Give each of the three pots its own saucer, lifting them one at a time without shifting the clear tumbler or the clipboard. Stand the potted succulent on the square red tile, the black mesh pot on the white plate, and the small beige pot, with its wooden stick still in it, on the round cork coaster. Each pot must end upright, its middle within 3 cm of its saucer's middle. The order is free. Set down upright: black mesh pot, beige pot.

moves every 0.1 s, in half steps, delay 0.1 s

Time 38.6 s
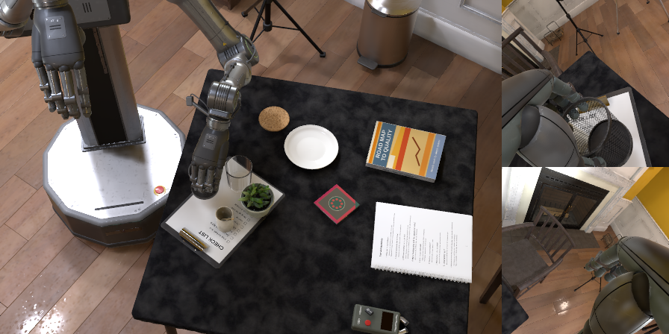C557 R419763469500600500517500401114t518487647i525624648m505625649r485625645l467623622e364770526 L468924521500600500534500594070t517482648i525392650m504396649r485398645l469399631e490909618

L507420512502496499500
L515430521502492499500t501483498i500506500
L530444531500484500500
L541460540500480500500
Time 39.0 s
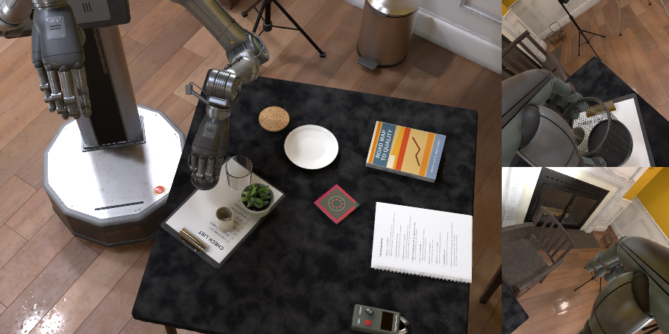C557 R419763469500600500517500401114t518487647i525624648m505625649r485625645l467623622e364770526 L469912522500600500533500595070t517482648i525392650m505396649r485398645l469399631e498903614

L556476550500474500500
L565486556500470500500
L570492560500466500500
L573496561500466500500
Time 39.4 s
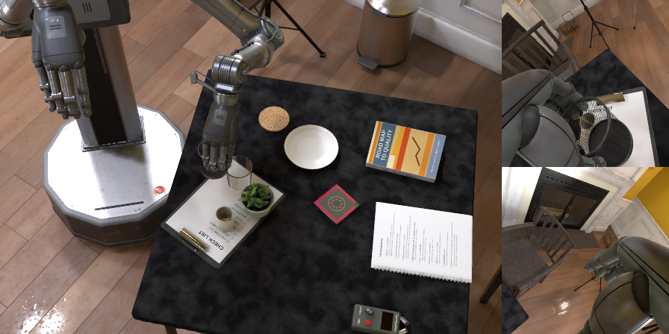C557 R419763469500600500517500401114t518487647i525624648m505625649r485625645l467623622e364770526 L477908528500600500521500598070t518481648i525391650m505396649r485398645l469399631e510894623

L571496559500466500500
L571498559500466500500
L573498558500466500500t501484498
L574498560500466500500
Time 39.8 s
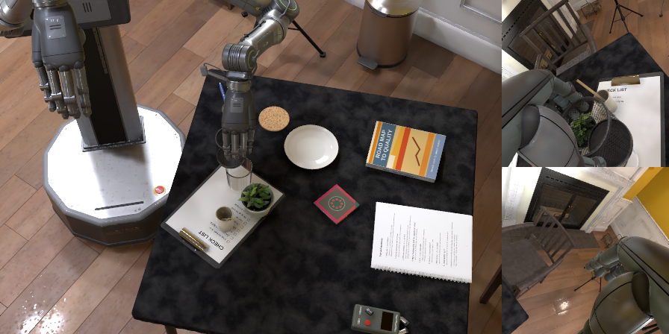C557 R419763469500600500517500401114t518487647i525624648m505625649r485625645l467623622e363770526 L488908537500600500502500600070t518481648i525391650m505396649r485398645l469399631e520880639

L574498560500466500500
L575500557500466500500
L576502555500466500500
L577504549502466499500
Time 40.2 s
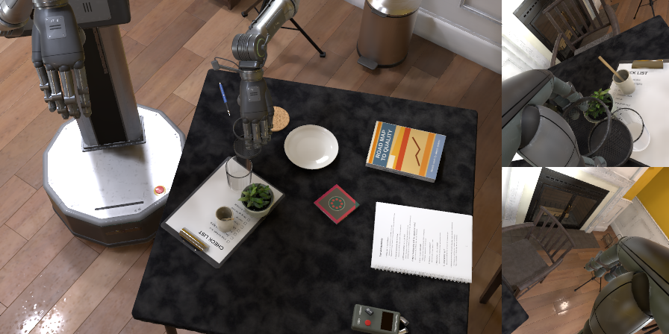C557 R419763469500600500517500401114t518487647i525624648m505625649r485625645l467623622e363770526 L500908546499600500484500599070t518481648i525391650m505396649r485398645l469399631e529863652

L581508544501466497500
L583510540501466497500
L586514537499468498500
L586516534499468498500
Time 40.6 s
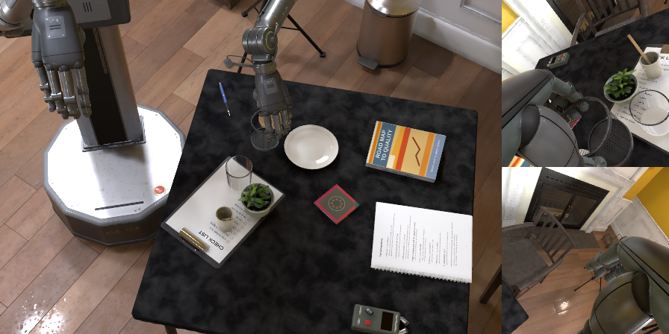C557 R419763469500600500517500401114t518487647i525624648m505625649r485625645l467623622e363770526 L513909553500600500466500594070t518481648i525391650m505396649r485398645l469399631e532847660

L588516533500468500500
L588516533500468500500
L588516533502468499500
L586516534501468497500
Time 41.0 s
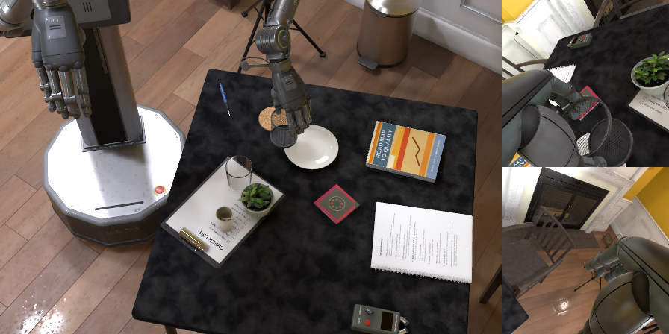C557 R419763469500600500517500401114t518487647i525624648m505625649r485625645l467623622e363770526 L527912558499600500450500587070t518481648i525391650m505396649r485398645l469399631e534836663

L583520532501470497500
L577526530499472498500
L563536527499476498500
L549544522499480498500
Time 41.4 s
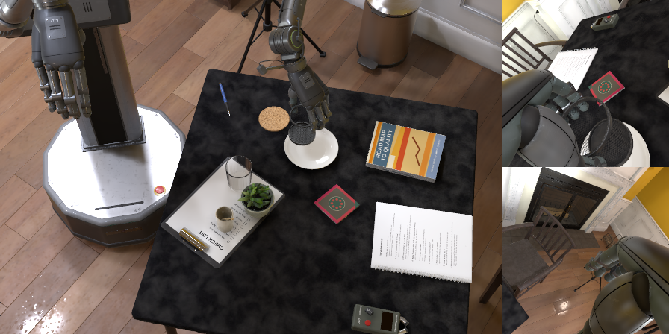C557 R419763469500600500517500401114t518487647i525624648m505625649r485625645l467623622e363770526 L540916563500600500437500578070t518481648i525391650m505396649r485398645l469399631e534833665

L531550516499486498500
L518554510
L509552506
L502546503
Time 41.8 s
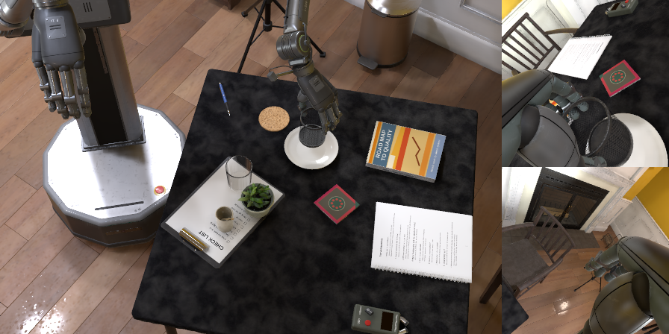C557 R419763469500600500517500401114t518487647i525624648m505625649r485625645l467623622e363770526 L547924565500600500430500572070t518481648i525391650m505396649r485398645l469399631e531843667

L499536503
L497528502
L497518502500498500500
hold
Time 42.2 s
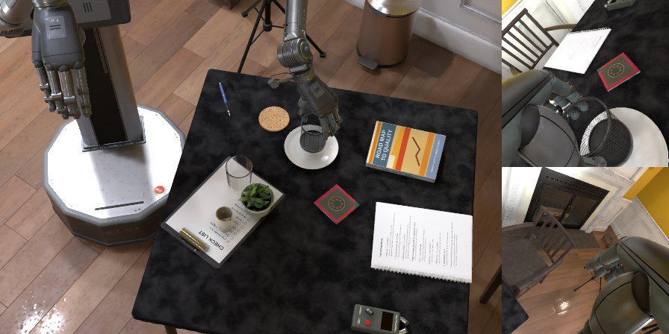C557 R419763469500600500517500401114t518487647i525624648m505625649r485625645l467623622e363770526 L547931565500600500430500571070t518481648i525391650m505396649r485398645l469399631e528853668

hold
hold
hold
L498498501
L498502501
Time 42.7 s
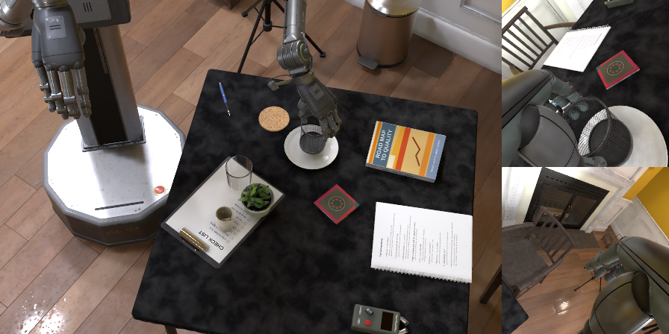C557 R419763469500600500517500401114t518487647i525624648m505625649r485625645l467623622e363770526 L547932565500600500429500571070t518481648i525391650m505396649r485398645l469399631e527855668

L498506501
L497512502
L497516502
L497522502
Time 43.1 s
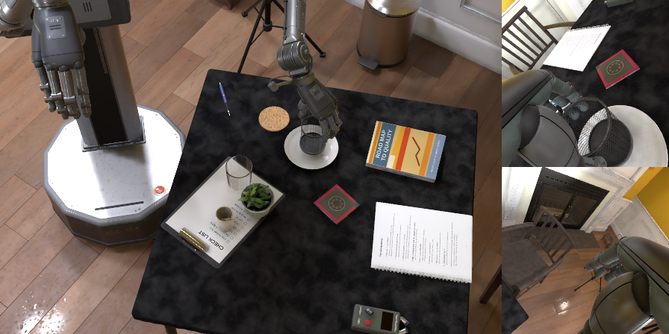C557 R419763469500600500517500401114t518487647i525624648m505625649r485625645l467623622e363770526 L547934565500600500429500571070t518481648i525391650m505396649r485398645l469399631e526857668

L497524502
L497524502
L497522502
L497518502
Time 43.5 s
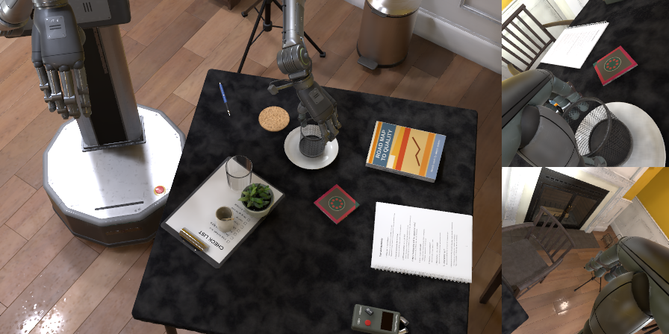C557 R419763469500600500517500401114t518487647i525624648m505625649r485625645l467623622e363770526 L547938565500600500429500571070t518481648i525391650m505396649r485398645l469399631e524862668

L497514502
L497510502
hold
hold
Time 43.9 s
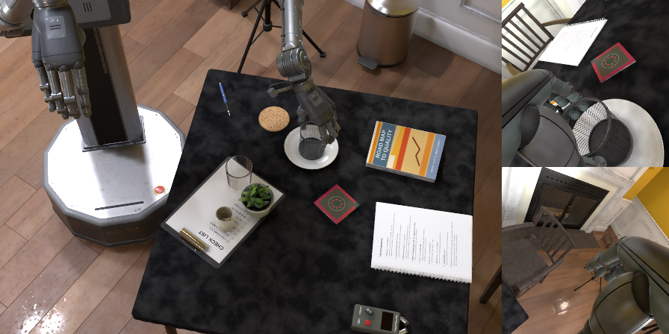C557 R419763469500600500517500401114t518487647i525624648m505625649r485625645l467623622e363770526 L547941565500600500429500571070t518481648i525391650m505396649r485398645l469399631e522865669

hold
L498500501t501488499i499505501m501507500
Lt500496500i500502500m500502500l500499500
Lt500501500i500499500m500499500
Lr500499500
Li500499500m500499500r500498500l500499500
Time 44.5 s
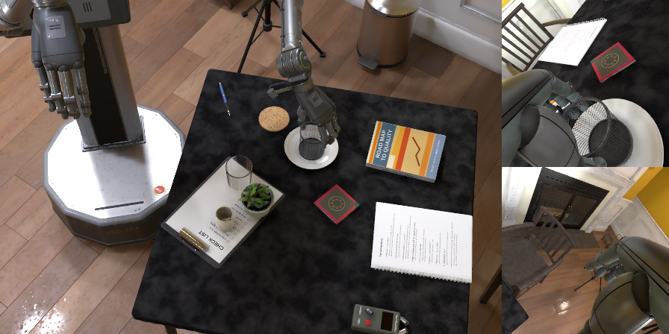C557 R419763469500600500517500401114t518487647i525624648m505625649r485625645l467623622e363770526 L547941565500600500429500571072t518483648i525391650m504395649r485398645l469398631e522866668

Lt500501500i500499500m500499500l500499500
Lt500503500i500497500m500497500r500496500l500497499
Lt500510500i500493500m500494500r500493500l499492497
Lt500516500i500492500m500491500r500491500l499488496
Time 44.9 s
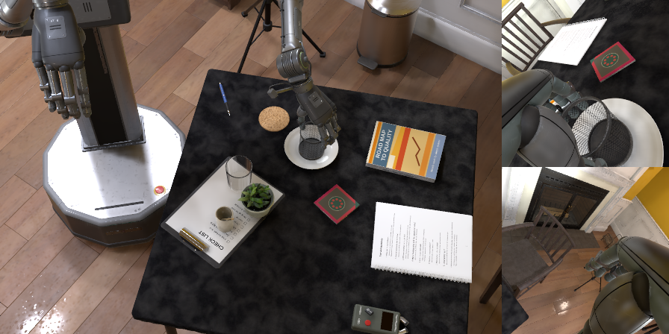C557 R419763469500600500517500401114t518487647i525624648m505625649r485625645l467623622e363770526 L547941565500600500429500571076t518484648i525389650m504393649r485395645l469397631e522866668

Lt500517500i500494500m500490500r500490500l499487495
Lt500515500i500494499m500490500r500490500l499489495
Lt500512499m500491500r500491500l499492496
Lt500509499i500497499r500492500
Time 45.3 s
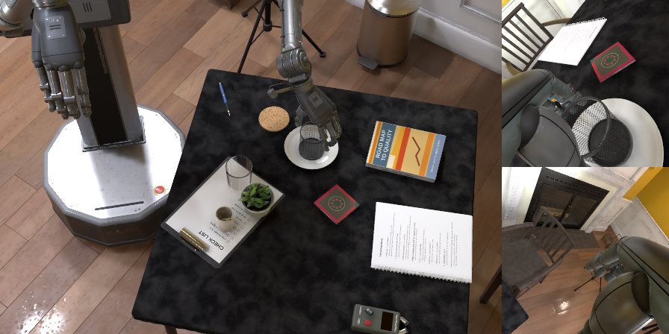C557 R419763469500600500517500401114t518487647i525624648m505625649r485625645l467623622e363770526 L547941565500600500429500571106t518504648i525379649m504381649r485383645l467382625e522866668

hold
hold
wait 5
L497490502
L497482502
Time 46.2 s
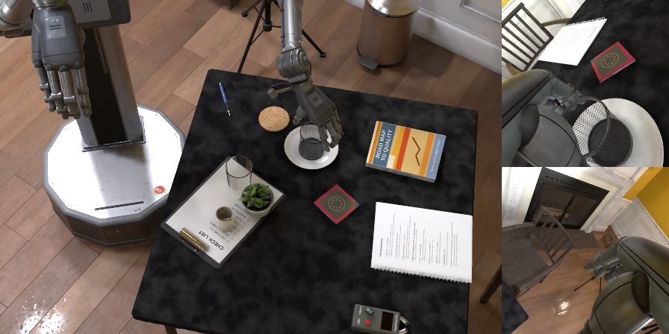C557 R419763469500600500517500401114t518487647i525624648m505625649r485625645l467623622e363770526 L547941565500600500429500571114t518513647i525376648m504375649r485375645l467377622e522866668

L498468501
L499456503
L499442503
L498432504
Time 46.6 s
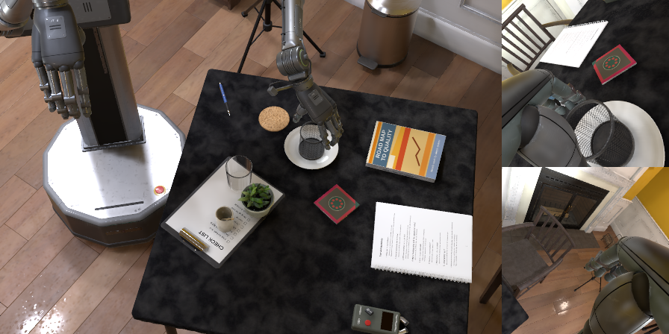C557 R419763469500600500517500401114t518487647i525624648m505625649r485625645l467623622e363770526 L547938565500600500429500571114t518513647i525376648m504375649r485375645l467377622e524862668

L497420502
L493412497
L485418488500498500500
L475430475500492500500
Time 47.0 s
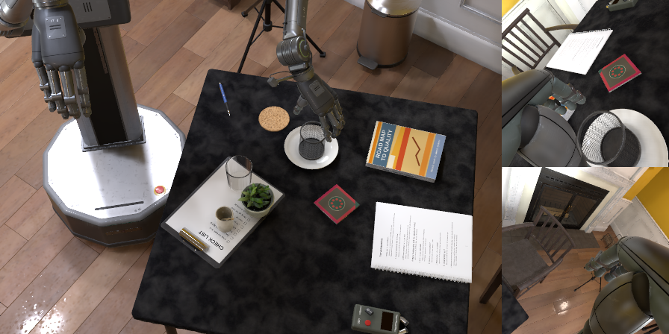C557 R419763469500600500517500401114t518487647i525624648m505625649r485625645l467623622e363770526 L547927565500600500429500571114t518513647i525376648m504375649r485375645l467377622e530847668

L461452456500486500500
L451472439500482500500
L442488428500480500500
L435496420500478500500
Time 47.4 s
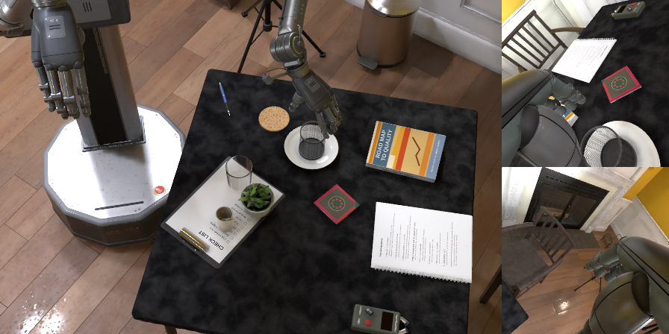C557 R419763469500600500517500401114t518487647i525624648m505625649r485625645l467623622e363770526 L543918560500600500425500566114t518513647i525376648m504375649r485375645l467377622e532846663

L432498420500478500500
L431498418500476500500
L430498416502476499500
L430498416502476499500
